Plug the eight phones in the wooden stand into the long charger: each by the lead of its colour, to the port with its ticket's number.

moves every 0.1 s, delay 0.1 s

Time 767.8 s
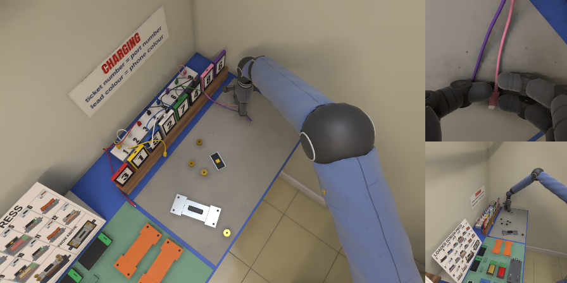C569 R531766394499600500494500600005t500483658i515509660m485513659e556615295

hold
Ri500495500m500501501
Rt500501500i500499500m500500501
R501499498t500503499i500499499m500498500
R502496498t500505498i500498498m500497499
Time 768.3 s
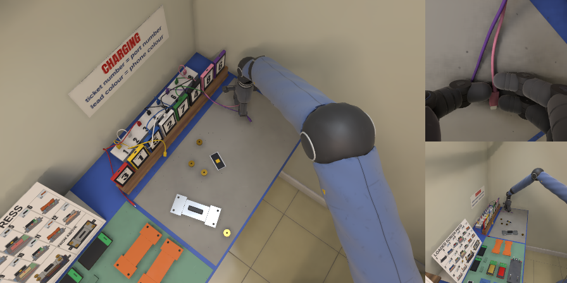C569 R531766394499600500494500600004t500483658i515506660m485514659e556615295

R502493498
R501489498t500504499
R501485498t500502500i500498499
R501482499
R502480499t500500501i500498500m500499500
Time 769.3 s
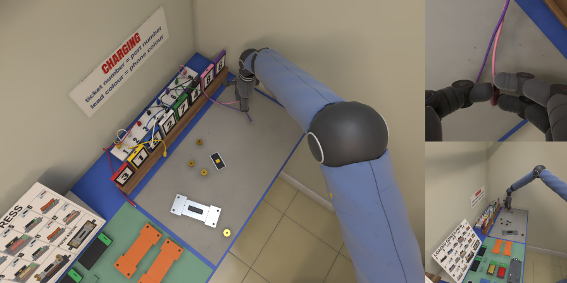C569 R531755393499600500494500600001t500486658i515506661m485513660e557608292

R501499499t500502500i500498499
R501501500
R501505502
R500511504i500497498
R500515506
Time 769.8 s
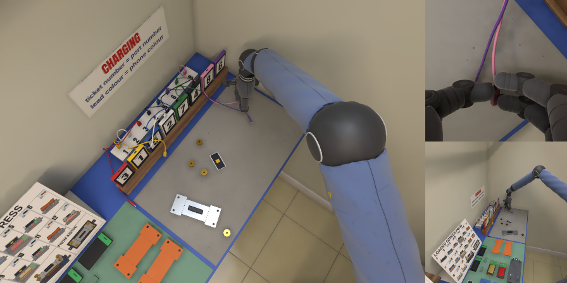C569 R531757394499600500494500600001t500486658i515506661m485513660e556611293

R500515505
R501513504
R501508501
R501503500
R501500499
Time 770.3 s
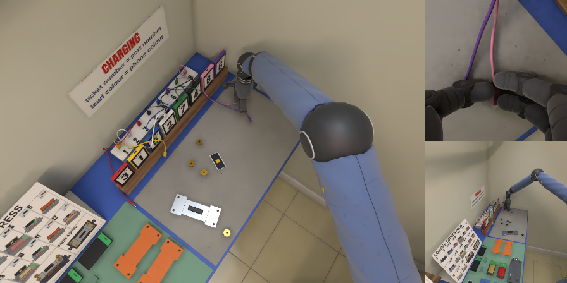C569 R531765397499600500494500600001t500486658i515506661m485513660e556616296

hold
R501500499
Rm500497499
hold
Rt500499500i500501499m500500499
Rt500496501i500508500m500504500
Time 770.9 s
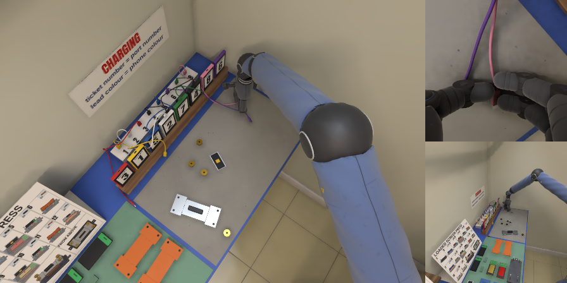C569 R531765396499600500494500600001t500486658i515506661m485513660e556616296

Rt500493501i500512499m500506500
Rt500493501i500511500m500507501
Rt500496500i500507500m500504500
hold
hold
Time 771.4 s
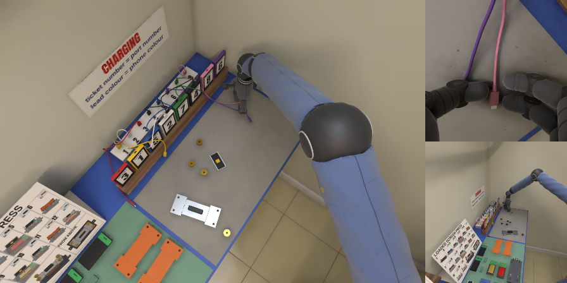C569 R531765396499600500494500600018t500479659i515519660m485520660e556617296

hold
hold
hold
R501497499
R501496499
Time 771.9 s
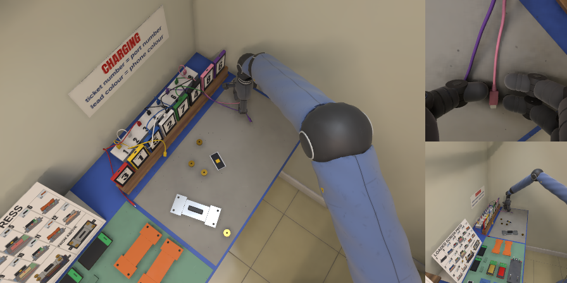C569 R531765396499600500494500600018t500479658i515519660m485520660e556616296

R501494499
R501493499
R501494499
hold
hold
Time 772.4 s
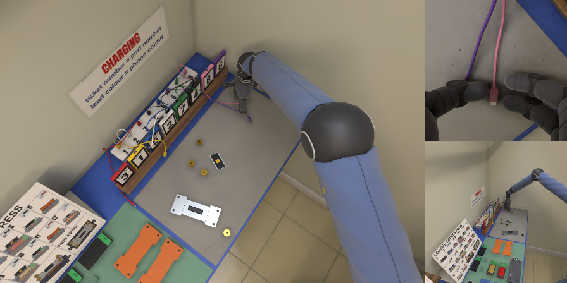C569 R531763396499600500494500600018t500479658i515519660m485520660e556615296

R502501497499493500500
R504503496498487500500e490519504
R503504497498490500500e490520504
R502503498e494518505
Re499514506
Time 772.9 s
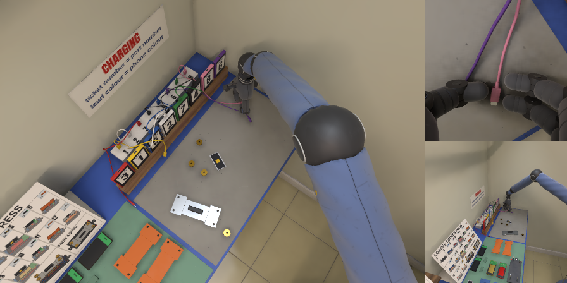C569 R532765396500600498482502598018t500479658i515519660m485520660e552619295

hold
hold
hold
R500499500494500499500t500505500i500496500m500496500
R500499500489500498500t500506500i500495500m500495500
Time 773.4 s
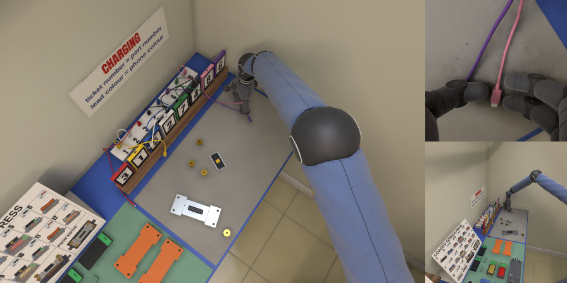C569 R532765395500600496482503598018t500479658i515519660m485520660e553621297

R501499501491500498500i500495500
Rt500504500i500495500m500496500
Rt500503500i500496500m500496500
Rt500503500i500496501m500496501
Rt500499500i500495501m500501501
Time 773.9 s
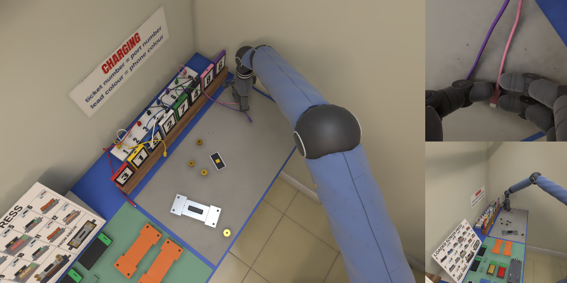C569 R531765395502599486482514597005t500486659i515512660m485513660e556625300

Ri500495500m500501500
Ri500494499
Ri500494499
Rt500501499i500499499m500499500
Rt500504498i500499498m500498499
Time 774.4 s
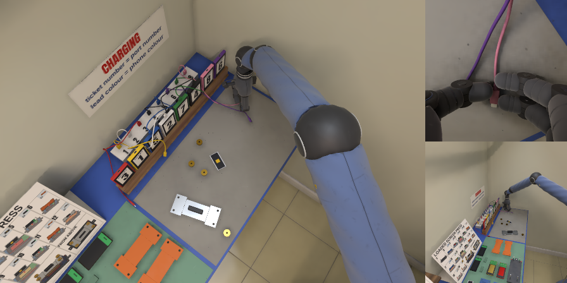C569 R532765396502599486482514597003t500484659i515506661m485514660e556625300

R501496499i500498498m500497499
R501493499
R501490499
R501488499t500504498
R501485499i500497498m500497499
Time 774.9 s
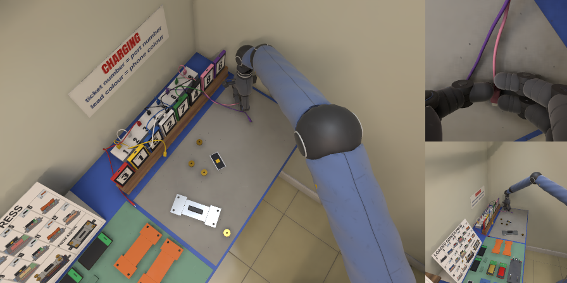C569 R532763396502599486482514597002t500485658i515507660m485513660e557623299

R501483499
R501480499t500504498
R501480499
R501486499m500496498
hold
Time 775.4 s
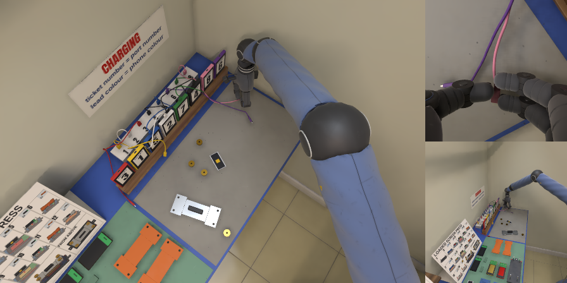C569 R532754396502599487482514597002t500486658i515507660m485513660e557618297

hold
hold
hold
hold
hold
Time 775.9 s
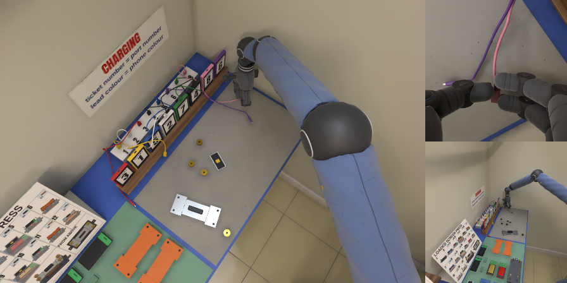C569 R532754396502599486482514597002t500486658i515507660m485513660e557618297

R502492497503503503500t500505497i500496498m500495498
R503485494506507507500t500508496i500494497m500493497
R504473489510512513500e513463486
R505465485513516517500t500509495i500494496e517453480
R504460485513519521500i500494496m500492496e519454478
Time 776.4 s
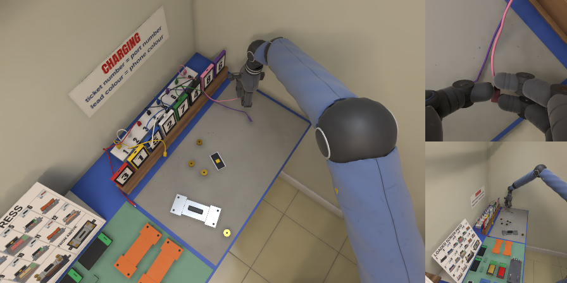C569 R532745392484599501498498600001t500486659i515506660m485513660e562600289

R501461487512519524500e527461483
R496463491510518525500e538468489
R493465494508517527500e547477495
R488466499507515528500e551487502
R483466504507513529500e551498509
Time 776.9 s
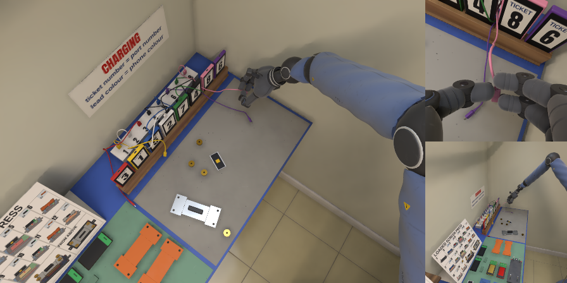C569 R528725389447579530535488593001t500486658i515506660m485513660e582581281

R475467512508510530500
R468471519508508529500
R461480525507505526500
R458489528506502523500
R459499527505501518500
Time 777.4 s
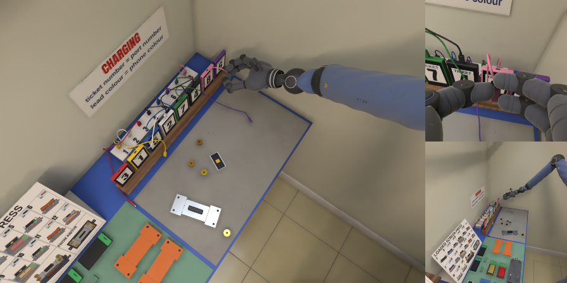C569 R510711401422542546550498587001t500486659i515506660m485513660e601592291

R463506523505500513500
R471508516505499508500
R480509511504500505500
R488507507502500503500
R493504505502500502500
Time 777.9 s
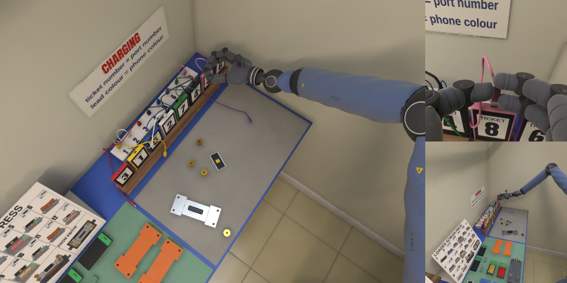C569 R496715410417528548550500587001t500486659i515506660m485513660e599608301

R497501502
hold
hold
hold
R502502497497503498500
R504505495494505496500
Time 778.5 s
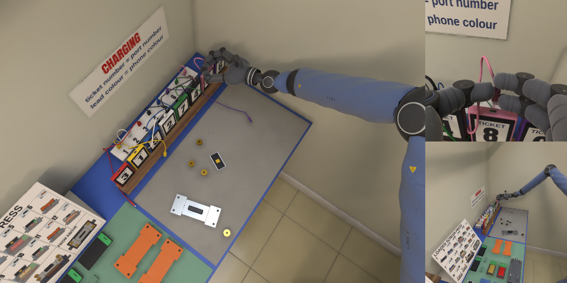C569 R495716411417527549550500586001t500486659i515506659m485513661e599609301

R502503496496504496500
R500502498498502498500
R499502500
R499502500500500500500
R500502500502500503500
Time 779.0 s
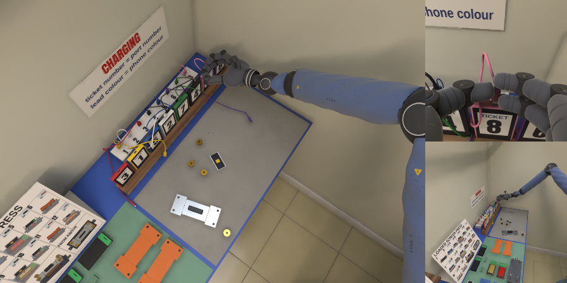C569 R495719410420533551555502584001t500486659i515506659m485513660e598607300

R502502498504500506500
R503503498506500508500
R503504497507500509500
R502505497505500507500
R501506498503500504500
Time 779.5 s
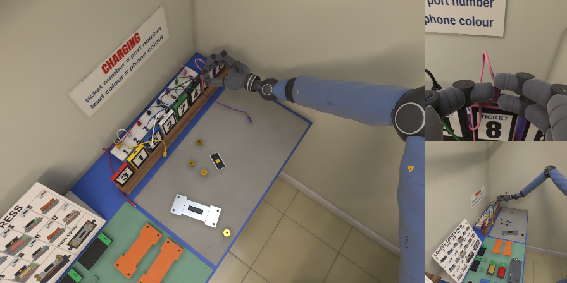C569 R496719409418519553554502584001t500486659i515506659m485513660e599615304

R500507498
R500507498
hold
hold
hold
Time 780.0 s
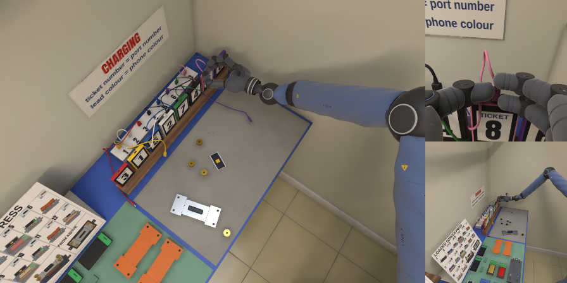C569 R496720409417516554554501584001t500486659i515506659m485513660e599617305

hold
R499507498
R500508497
R500508497
R499508498
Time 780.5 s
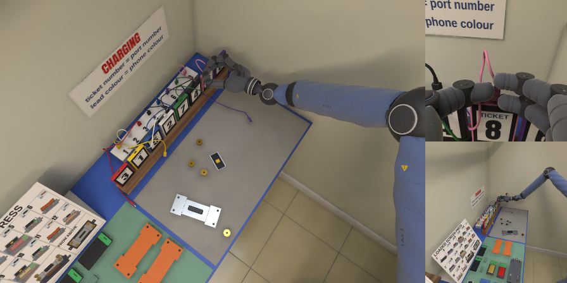C569 R496720409417516554555501584001t500486659i515506659m485513660e599617305

R498508498
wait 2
R499508498
R500506499t500507496i500496498m500494497
R502504499t500500498i500505500m500500499
R502503500t500492501i500515501m500508500
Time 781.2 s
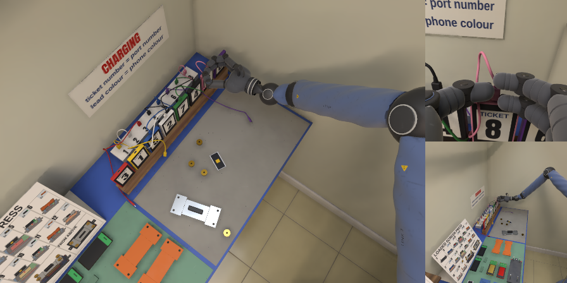C569 R496720409417516554555501584002t500486659i515507659m485513660e599617305

Rt500489502i500517501m500511501
R503501498t500490501i500514501m500513502
R506500496i500508500m500513503
R510497493t500498499i500503500m500512503
R514493489t500500499
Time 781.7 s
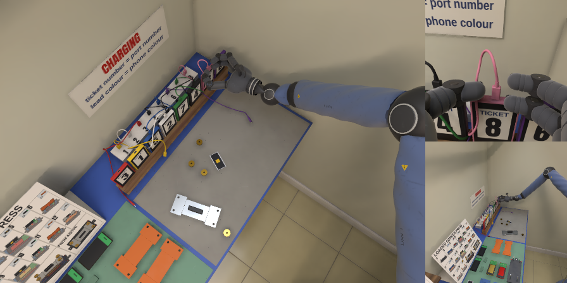C569 R498721408417517554555501584027t500475659i515524660m485525660e600615304

R519486486499500499500m500502501
R522481485497499496500m500497500
R520480486497499495500m500496499
R516484490497499496500m500496499
R509491494498500497500
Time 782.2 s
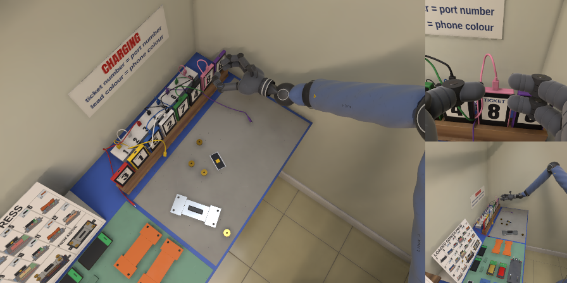C569 R508713402418523552554502584027t500475658i515524660m485525660e603602298

Rm500499500
hold
hold
hold
hold
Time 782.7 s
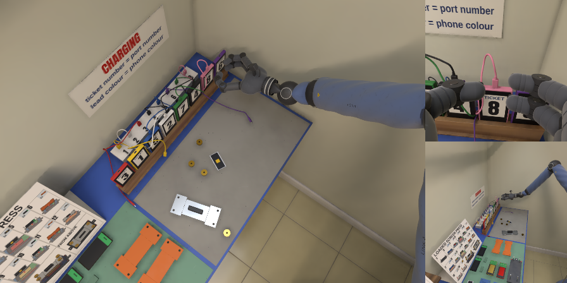C569 R509713401419525552554501584027t500475659i515524660m485524660e603600297

hold
R501498498
hold
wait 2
R503496497497500497500t500496500i500504500m500504500
R507494494494500492500
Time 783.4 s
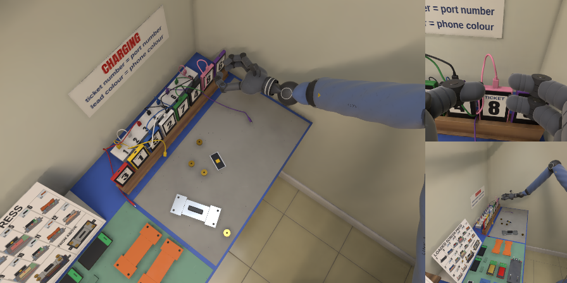C569 R509713401419527552554502584028t500474659i515525660m485525660e603598296

R512490490491501485500
R516488487487502480500
R517486485485502477500
R518489483483502475500
R520497483481504476500
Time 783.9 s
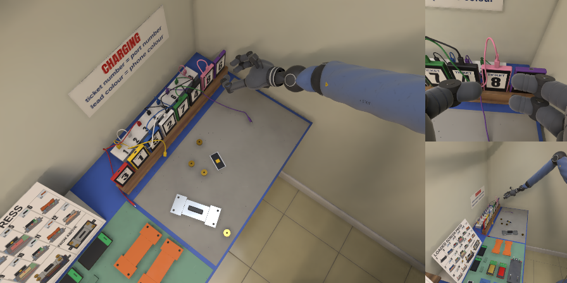C569 R518709394436563543557502582034t500471659i515528660m485528660e592576279

R521507482479507477500
R523520480478511479500
R525528479477514481500
R527533477478516481500
R528536476479516480500
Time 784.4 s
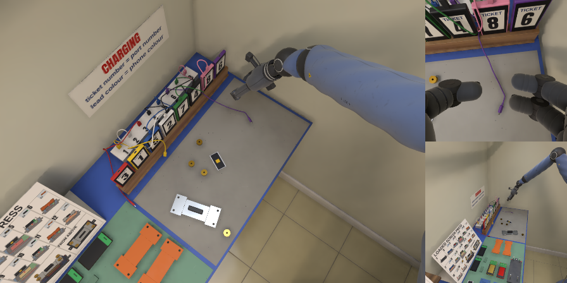C569 R531721383471593521575509566034t500471659i515528660m485528660e576573272

R526539478481516481500
R521541481484514483500
R516546486490509488500
R509548491495505493500
R505540496497502496500
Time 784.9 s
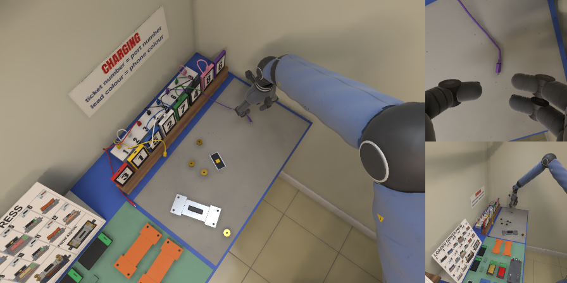C569 R541744374498600501588502547034t500471659i515528660m485528660e563587280

R502526499
R501512499
hold
hold
hold
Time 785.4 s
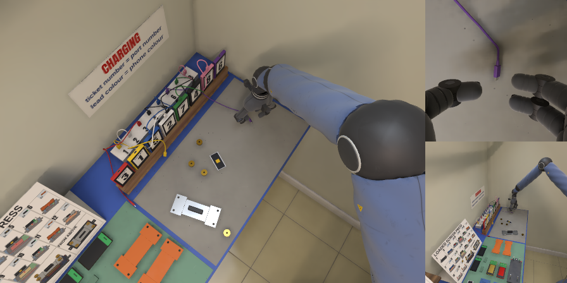C569 R541752373500600500589501546034t500471659i515528660m485528660e561591283

hold
hold
R501499500
R502499500
hold
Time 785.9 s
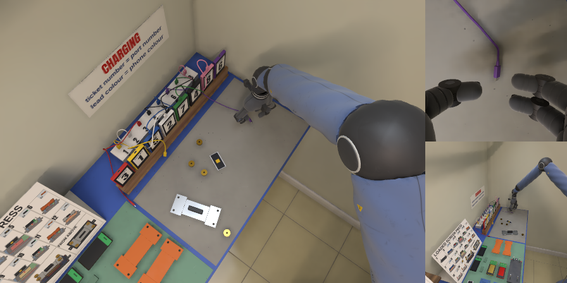C569 R541752374500600500589501547034t500471659i515528660m485528660e561592283

hold
hold
R506498506503498497500t500493501i500507501m500507501
R512497513505496493500t500490507i500516513m500516513
R517497519507493489500t500483517i500518518m500518518
R519499521508492488500t500488515i500512514m500512514
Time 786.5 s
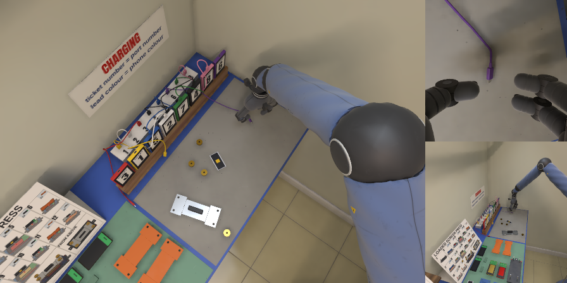C569 R545752378506600504586492550054t500463663i515539668m485539668e553594281

R514504515506495491500
R507509506t500497503
R503510501
R500509499t500500499
R498506497
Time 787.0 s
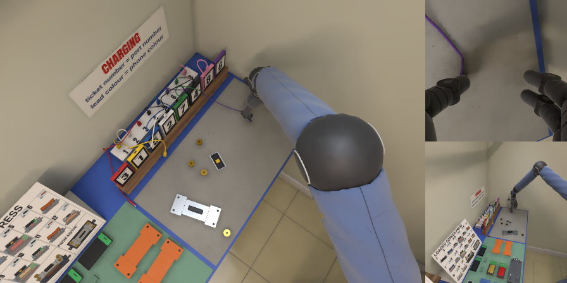C569 R550756383516598511582480554073t500452677i515547678m485547678e547599282

R499505497500497500500t500499500
R504504498500488500500
R511503498500478500500
R516503498501470500500t500496501
R516501499501466499500t500497501
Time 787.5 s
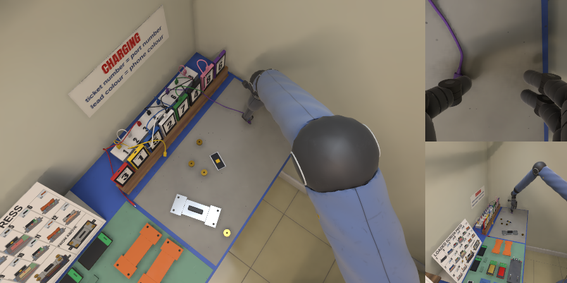C569 R551758383512598514567481572072t500453676i515547678m485547678e544599281

R512493499501476499500t500500501
R507488497500488500500t500501500
R502484488495493503500
R500484479490493504500
R499489474487493505500
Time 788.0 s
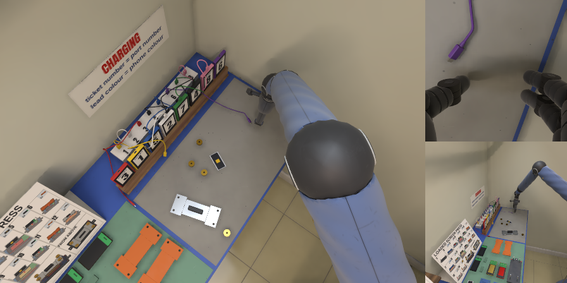C569 R555754380506599514541485590072t500452677i515547678m485547678e546595278

R499493475488494505500
R500497483492496504500
hold
hold
hold
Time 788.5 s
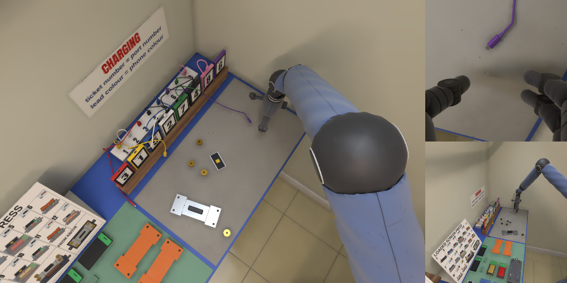C569 R554752371499600501534500594072t500452677i515547678m485547678e551593279

R496500501498505501500t500504494i500496494m500496494
R491502503497511503500t500509489i500488483m500488483
R484505506496519504500t500511483i500488483m500488483
R478507508495526505500t500511488i500490489m500490489
R476509509494530505500t500507493i500490496m500490496
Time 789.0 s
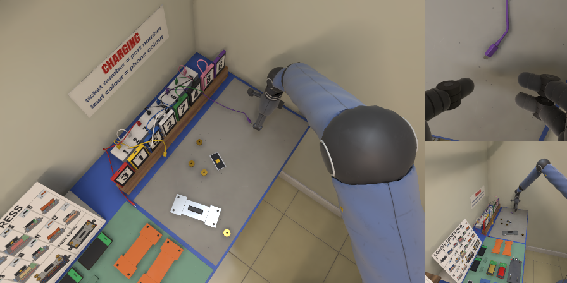C569 R548754373495600496553506585048t500463663i515534662m485534662e560595285

R476510509493529505500t500504498i500489499m500489499
R481512507494522504500t500502500i500494500m500494500
R489514504497514503500t500504500i500495500m500495500
R495514502499507502500t500506500i500496500m500496500
R499513499t500506500
